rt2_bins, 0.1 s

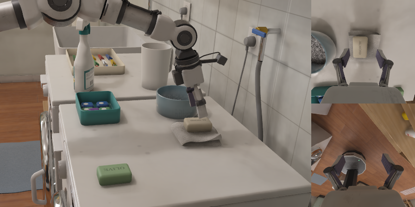R 679 -247 10, 0 0 -100, 0 -100 0, 96. L 603 758 90, 24 19 -95, 62 -78 0, 72. Camera 948 -196 502, -42 83 -37, 88 47 6

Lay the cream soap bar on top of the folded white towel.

0 128 128 128 128 128 128 0 130 113 136 123 133 125 63
